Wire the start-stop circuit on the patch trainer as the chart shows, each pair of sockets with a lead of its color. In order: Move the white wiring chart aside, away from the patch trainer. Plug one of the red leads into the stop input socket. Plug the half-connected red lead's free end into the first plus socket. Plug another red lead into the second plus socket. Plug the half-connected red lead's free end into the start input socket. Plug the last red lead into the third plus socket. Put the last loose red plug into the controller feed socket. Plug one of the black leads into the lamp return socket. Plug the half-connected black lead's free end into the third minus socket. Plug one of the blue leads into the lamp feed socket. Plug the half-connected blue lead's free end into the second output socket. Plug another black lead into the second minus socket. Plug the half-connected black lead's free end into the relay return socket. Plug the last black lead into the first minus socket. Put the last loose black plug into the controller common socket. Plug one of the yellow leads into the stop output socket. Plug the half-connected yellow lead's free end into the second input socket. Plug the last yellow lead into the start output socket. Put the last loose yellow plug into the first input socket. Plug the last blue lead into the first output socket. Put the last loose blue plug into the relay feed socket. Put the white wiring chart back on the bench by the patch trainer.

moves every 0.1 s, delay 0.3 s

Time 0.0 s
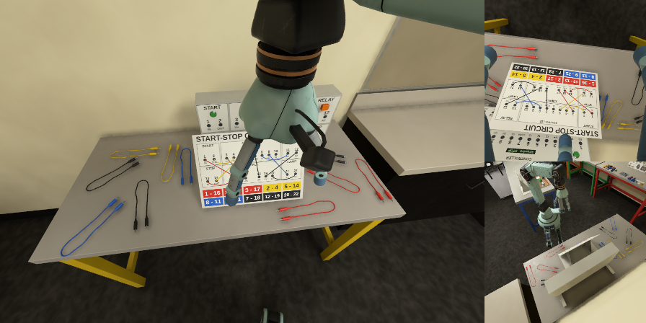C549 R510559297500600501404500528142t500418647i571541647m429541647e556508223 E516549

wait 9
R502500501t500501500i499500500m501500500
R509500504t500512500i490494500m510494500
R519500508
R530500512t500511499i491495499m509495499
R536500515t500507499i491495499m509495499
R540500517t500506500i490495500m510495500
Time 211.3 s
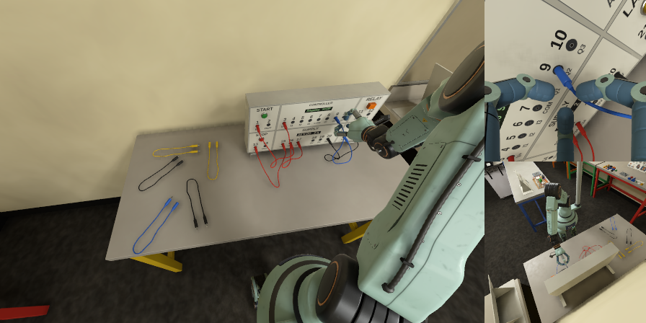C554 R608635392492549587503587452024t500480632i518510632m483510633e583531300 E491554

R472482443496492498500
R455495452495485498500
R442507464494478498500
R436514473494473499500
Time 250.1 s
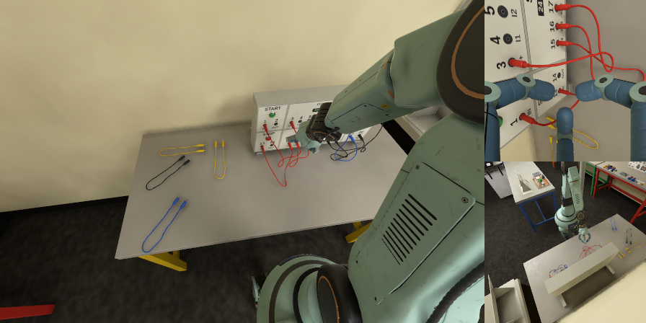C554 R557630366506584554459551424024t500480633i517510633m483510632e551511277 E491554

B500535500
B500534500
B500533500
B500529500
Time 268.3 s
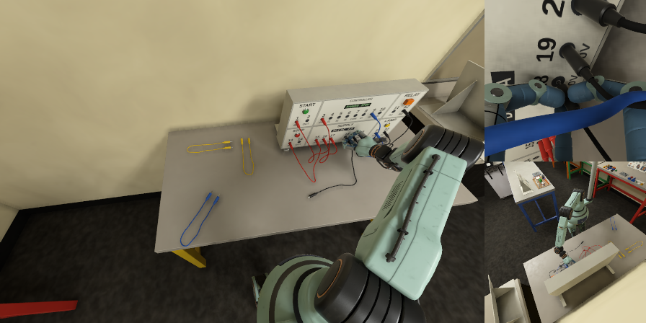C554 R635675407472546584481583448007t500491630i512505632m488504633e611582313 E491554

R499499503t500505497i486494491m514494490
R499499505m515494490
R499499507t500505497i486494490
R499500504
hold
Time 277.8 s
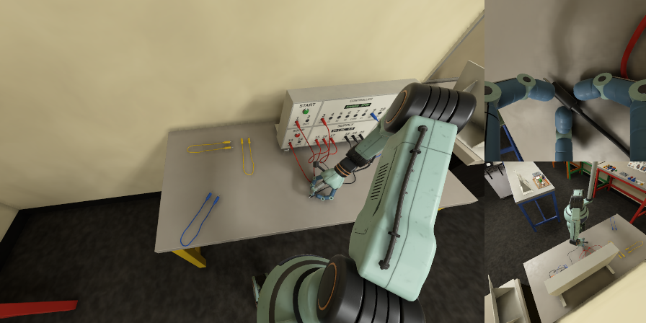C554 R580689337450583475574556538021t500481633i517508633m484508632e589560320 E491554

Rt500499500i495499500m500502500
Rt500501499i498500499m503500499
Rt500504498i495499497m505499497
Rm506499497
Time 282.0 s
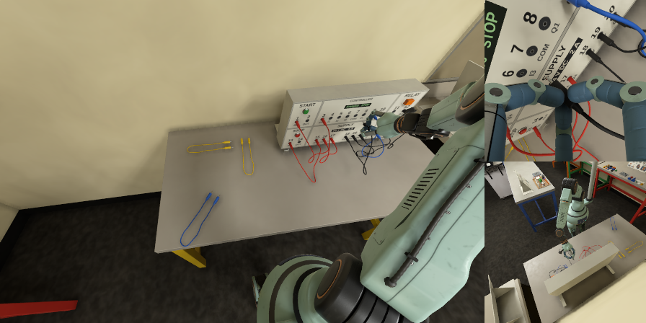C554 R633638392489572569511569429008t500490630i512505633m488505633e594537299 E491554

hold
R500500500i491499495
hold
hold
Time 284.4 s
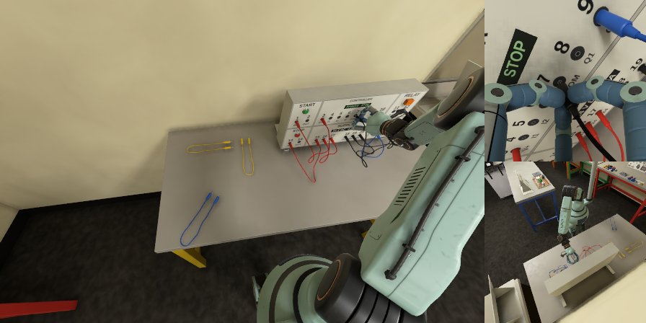C554 R631639405489548587507588452007t500491630i512505632m487505632e597546306 E491554

hold
R500501502t500501499i491497494m510497494
R500502503t500505496i485494489m515494489
R499502506t500508494i482492485m519492485
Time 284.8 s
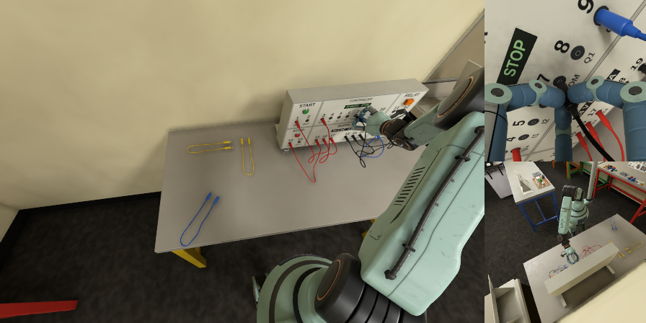C554 R631639405489548587507588452007t500491630i512505632m487505632e597546306 E491554

R498501508t500506496i485494490m515494490
R499501505t500502499i495498497m505498497
R500500501t500498501i501500500m499500500
R500500500t500495501i503501500m497501500
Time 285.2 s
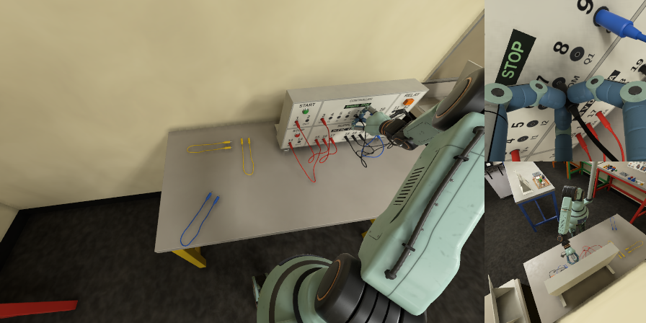C554 R631639406489548587507588452007t500492629i512504632m488505632e597547307 E491554

R500501498t500495501i503502500
R501502492
R501503487t500502503i495500500m505500500
R501504489t500502503
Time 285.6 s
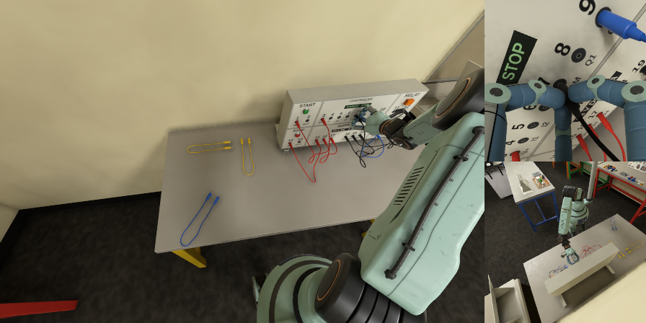C554 R631639406489548587507588452011t500489629i514505632m486505632e597547307 E491554

R501504495t500502502
R500503498t500504501i496498500m505498500
Rt500499500i496498500
R500500501t500502498i497499498m503499498
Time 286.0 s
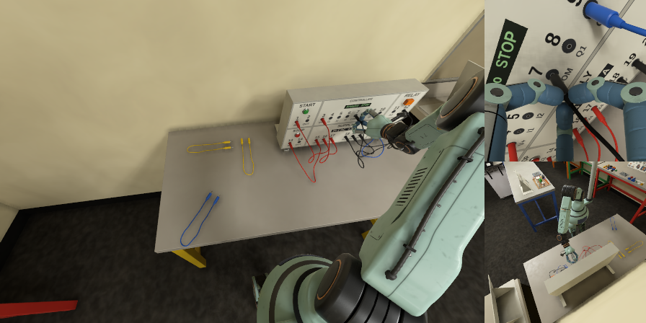C554 R631641402489548587506588452007t500489632i511506632m489506632e598546305 E491554

R500500503t500505497i494497496m506497496
R499498506t500506497m506497496
R498498509i493497496m507496496
R498498510t500505497i493495495m508495495
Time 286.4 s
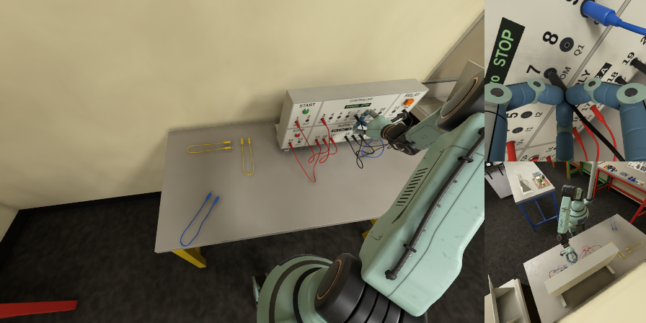C554 R631641402489548587507588452005t500489632i509504633m491505633e598546305 E491554

R498498511t500505497i492495494m508494494
R498498512t500505497i491494494m509493494
R498498511t500505497i490493493m510493494
R498500508
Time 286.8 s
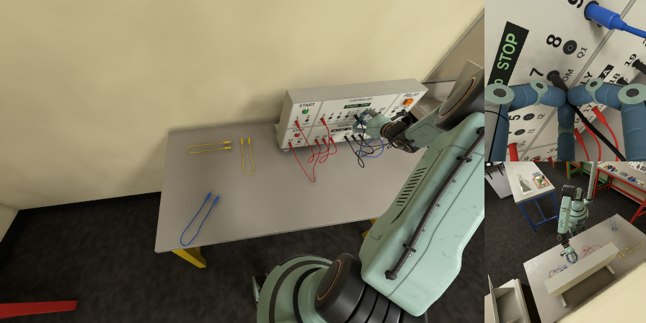C554 R631640403489548587506587452004t500492631i509506633m491507632e597546306 E491554

R498501507t500506496i489493492m511492492
R498501505i488492492m512492492
R499501504t500507496i487492491m512491491
hold
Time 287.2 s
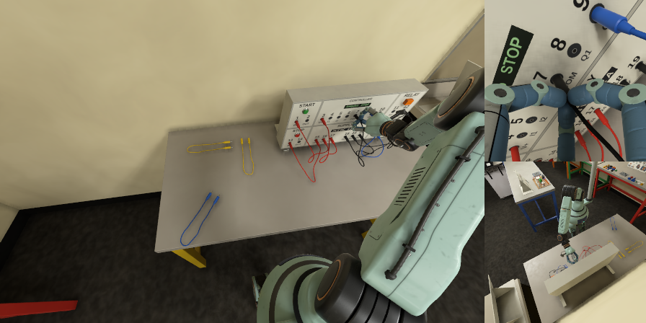C554 R631639405489548587506587452004t500492631i509506632m491507632e597546307 E491554

Rt500508495i486491490m514491490
R499500504t500509494i485491489m514490489
hold
Ri485490488m515490488
R500501503t500504496i490493492m510493492
R500501501t500495500i500499497m500499497
Rt500489501i507503500m493503500
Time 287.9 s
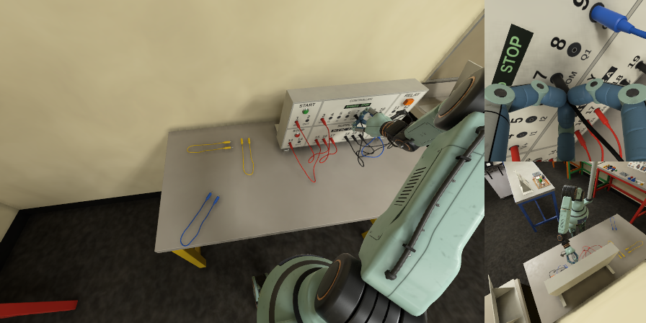C554 R631640404489548587506588452004t500492631i509506633m491507633e597546306 E491554

R500499500t500488501i508505500m492505500
R500498497t500492501i509506501m491505501
R501498495i504503501m496502501
R501497494
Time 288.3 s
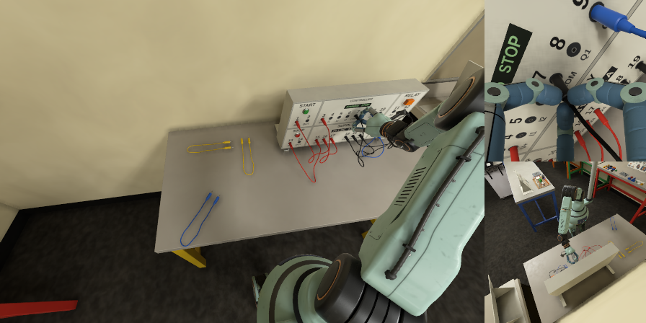C554 R631640404489548587507588452012t500485632i512506632m488507631e597546306 E491554

R501495492i499500500
R502492489m501500500
R502488486
R499484482497502502500
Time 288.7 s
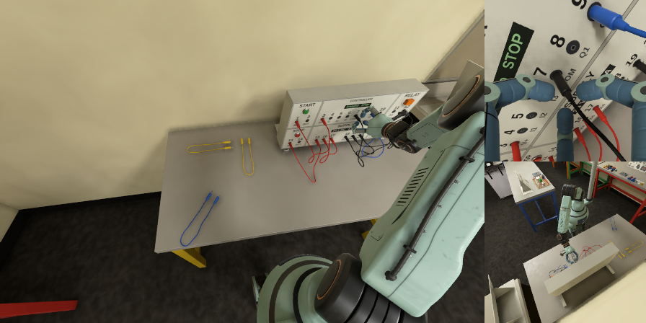C554 R631639402489548587507588452025t500480632i518510633m482510633e597545305 E491554

R495480478494504503500
R485470471492506503500
R474462467491506503500
R461458466491506502500
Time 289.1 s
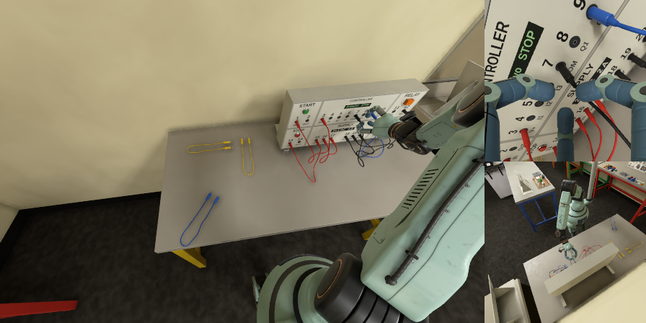C554 R631633395490550586504586450024t500480632i517510632m483510633e596539300 E491554

R450459467491505501500
R440464472491503501500
R434472479491501501500
R429482486492499500500
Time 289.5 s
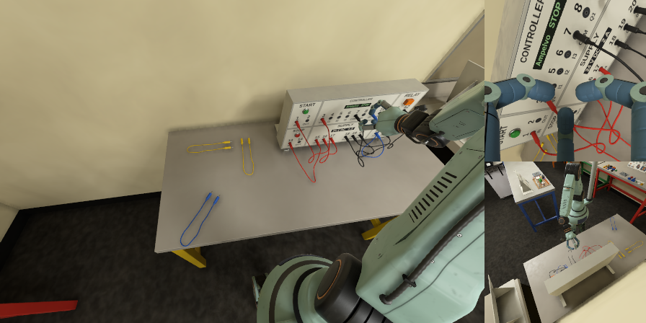C554 R618617380496560580496580440024t500480632i517510632m483510633e581521287 E491554

R427491492493498500500
R424501498493496500500
R425510504493494501500
R428519510493494501500
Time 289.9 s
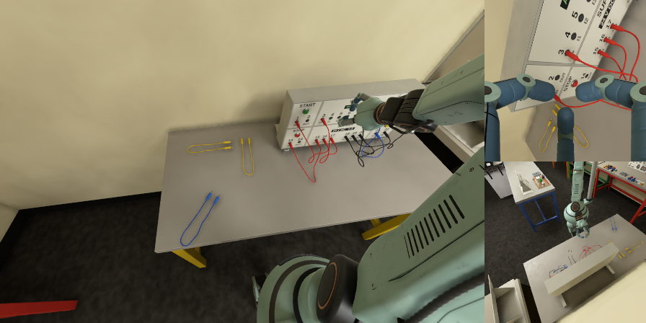C554 R590607372498568573495573432024t500480632i517510632m483510633e560509270 E491554

R431525514494494500500
R434532517494494499500
R437536520494495499500
R441541522495496499500
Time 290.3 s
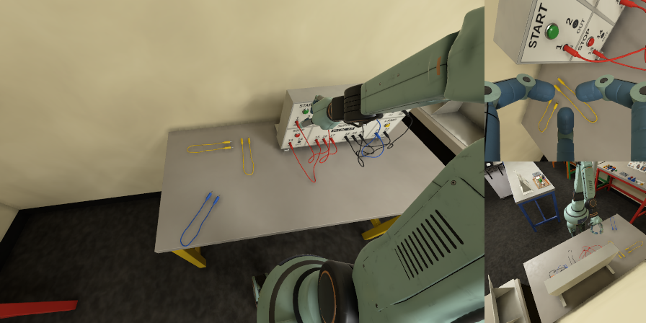C554 R558612375493575566500566425024t500480632i517510632m483510633e552508267 E491554

R445542524496497499500
R454540522497498498500
R463535520
R467533520500499499500
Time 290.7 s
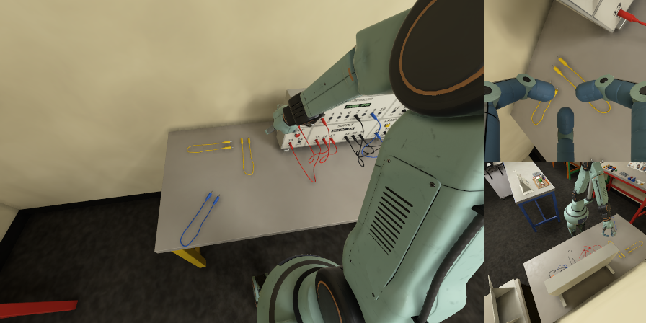C554 R532629383491580559506560420024t500480632i517510632m483510633e546514284 E491554

R465539522
R464546525501500499500
R466550527502502499500
R470549526503503500500
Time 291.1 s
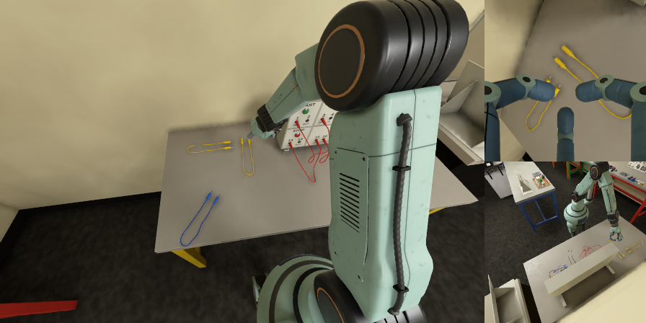C554 R516645391493582557509558419024t500480632i517510632m483510633e536525300 E491554

R477543523504503500500
R483537519504503500500
R489529514
R495520510502502501500
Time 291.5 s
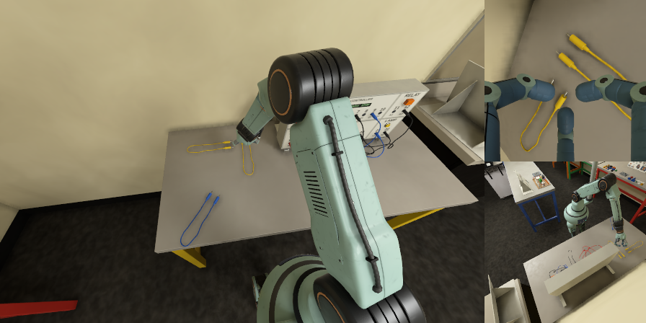C554 R502665402495580560507560420024t500480632i517510632m483510633e525543315 E491554

hold
hold
R501500500
hold
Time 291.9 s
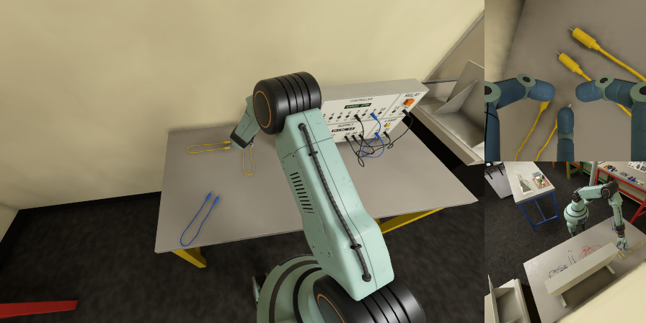C554 R498676407497578563504563422024t500480632i517510632m483510633e520556321 E491554

R501503505500502500500
R503510515500507500500
R504516522500511500500
R504518521500512500500
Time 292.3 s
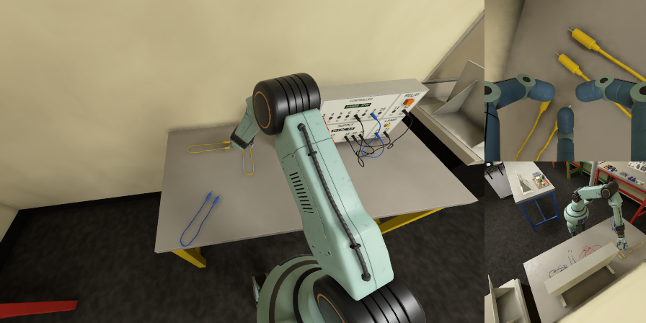C554 R498676408497578563504563422024t500480632i517510632m483510633e519556322 E491554

R503516516501513500500
R502516510501513500500
R500514506500511500500
R499511503
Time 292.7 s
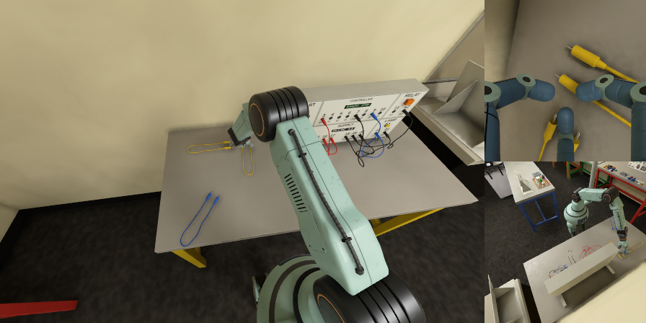C554 R501683416507578562491563422024t500480632i517510632m483510633e518565325 E491554

R500509501500499499500
R500504500501493499500
R500504500500488500500
R500503501500486500500i501501501
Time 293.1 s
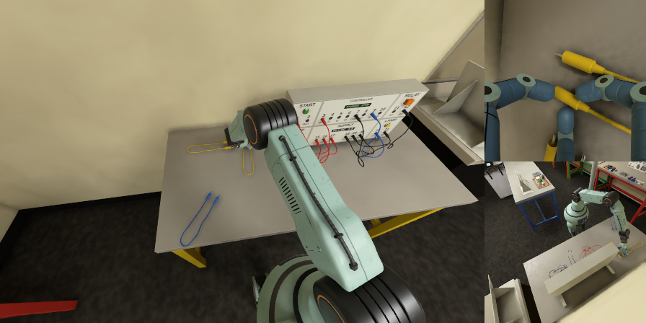C554 R501688418515578561482563424024t500480632i517510632m483510632e515574327 E491554

R501503500500486500500
R501503500500485500500i502502502
R501504500500487500500m500503501
R501505500
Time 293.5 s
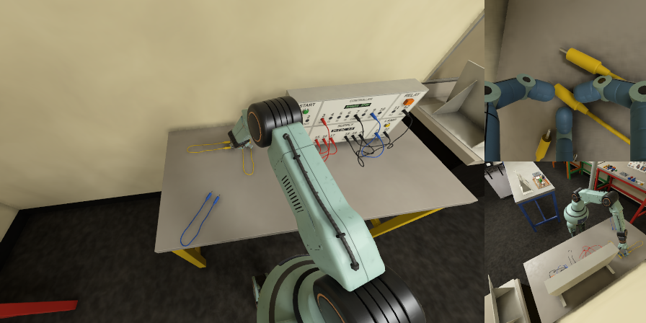C554 R500689418505578563495563423022t500480632i516509631m483508632e517573328 E491554

R500506500i502503502
Ri503503503m500504501
R500506501i503504503m500505501
hold
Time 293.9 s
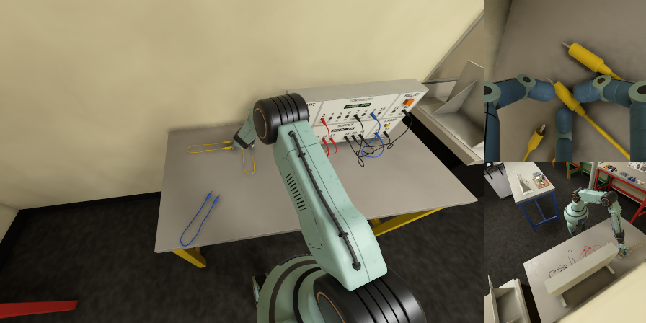C554 R500689418496578563506563423022t500480632i516508632m483508632e520571329 E491554

R500506501500499500500i503505503m500506502
Rm500507502
Ri503506503
hold
R501505501500500500500i503506503m500508502
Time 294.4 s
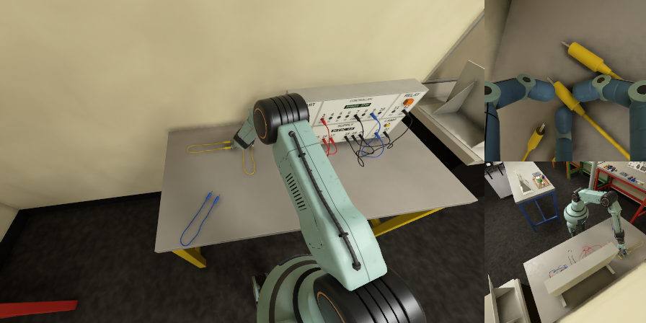C554 R500689418496578563506563423022t500480632i516508632m483508632e520571329 E491554

R501504500t500505500i497500501m505501501
R501504500500500500500i496499500m505499500
Rt500505500i495498500
Rt500504500i495499500m505499500
Rt500504500i495499500m505499500
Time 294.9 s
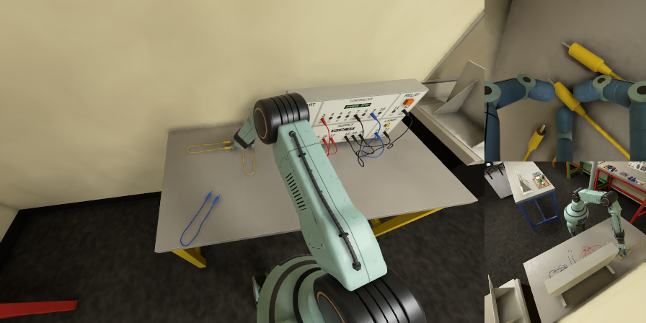C554 R501689418496578563505563422021t500481632i516508633m483508633e521571329 E491554

Rt500504500i499501500m502500500
Rt500504500m500502499
Rt500502500m500502499
Rt500501499i495499498m505499498
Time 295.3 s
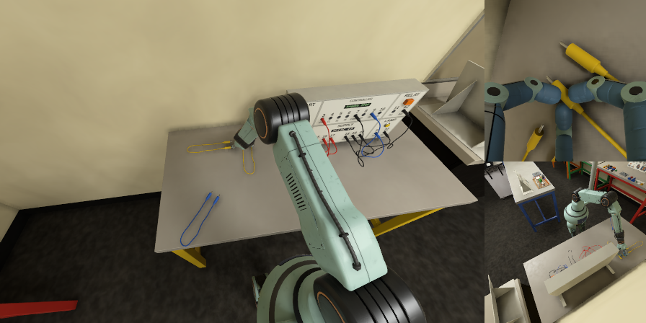C554 R501689418496578563505563422010t500487632i512505633m487505633e521571329 E491554

Rt500501498i493497496m507497496
Rm507497497
R500501501m507498497
R500499501t500501500i493499497m507499497
R500496500
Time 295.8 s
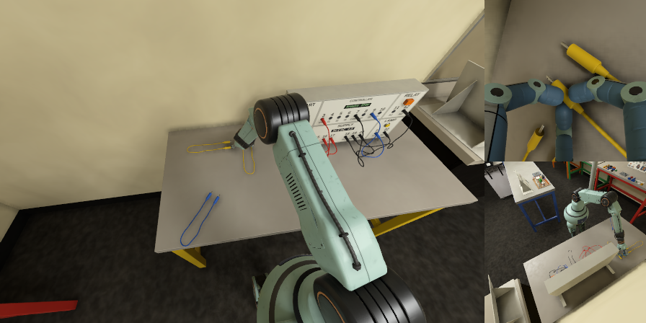C554 R501689418496578563505563422009t500489632i512505633m487505633e521571329 E491554

R499493500
R499490500i493499496
R500489500
R500487500
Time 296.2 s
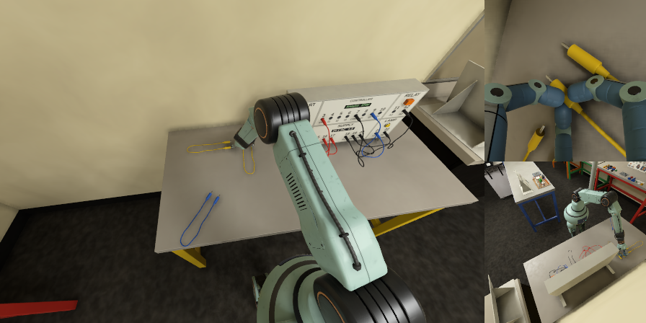C554 R501688418496578563505563422008t500490631i512504633m488505633e521571328 E491554

R500488500
R500493499t500500501
Ri492500495
Rm507500496
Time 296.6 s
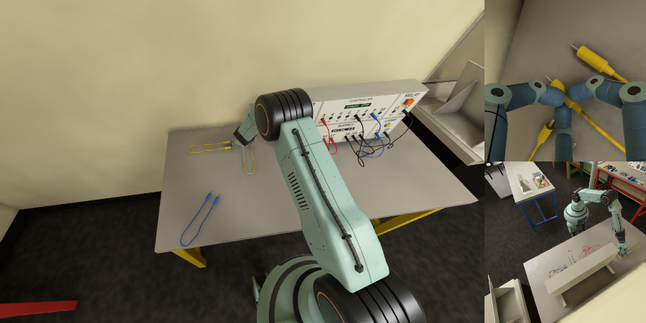C554 R501683418496578563505563422008t500490631i512504633m488505633e521567327 E491554

hold
hold
R503491492498499500500i491498494m509498494
R507483482496497501500t500501500m510498494
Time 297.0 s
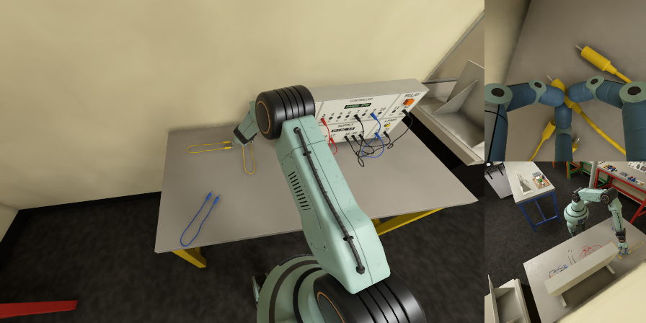C554 R501682418496578563505563422008t500490632i512505633m487505633e521565327 E491554

R514479467493496500500
R520481453490496500500t500501499
R525483444488497500500
R528487439487497500500
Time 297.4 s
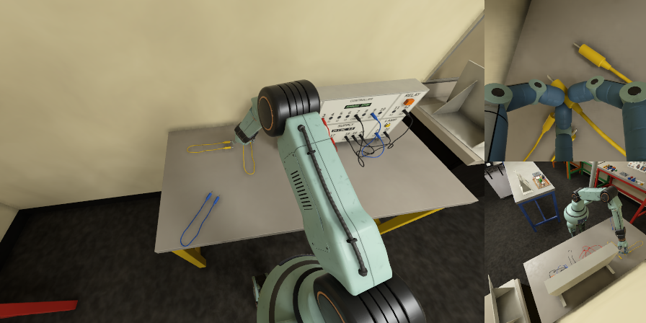C554 R502678414495579561507561421008t500490632i512505633m487505633e523560325 E491554

R529491438488497500500i490498494
R531494438488498501500
R530497443489500502500t500500501
R530498446490501502500
